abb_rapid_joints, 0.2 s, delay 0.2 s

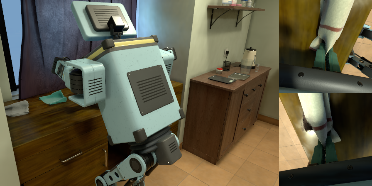R joints 128 74 -121 126 81 -73 -37, 367 -350 783, -8 -1 -100, 100 1 -8, 4. L joints 120 -9 -109 90 94 -71 7, 368 -117 780, -7 0 -100, -100 0 7, 5. Torso joints 367. Base. Camera -731 745 1399, 63 -69 -36, -73 -69 4
T_ROB_R: MoveAbsJ [128.1,73.5,-120.7,126.2,81.3,-73.3,-37.3], vmax, fine, tool0;
T_ROB_R: g_MoveTo 4.1;
T_ROB_L: MoveAbsJ [119.8,-8.6,-109.0,89.6,94.4,-70.6,7.0], vmax, fine, tool0;
T_ROB_L: g_MoveTo 4.6;
Set_torso [367.0];
Set_base [0.0,0.0,0.0];

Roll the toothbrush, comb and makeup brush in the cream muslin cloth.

T_ROB_R: MoveAbsJ [127.5,72.6,-120.8,123.8,84.4,-74.7,-39.5], vmax, fine, tool0;
T_ROB_R: g_MoveTo 4.4;
T_ROB_L: MoveAbsJ [117.6,-9.2,-107.9,86.0,97.4,-71.8,3.4], vmax, fine, tool0;
Set_base [-0.1,0.1,0.0];
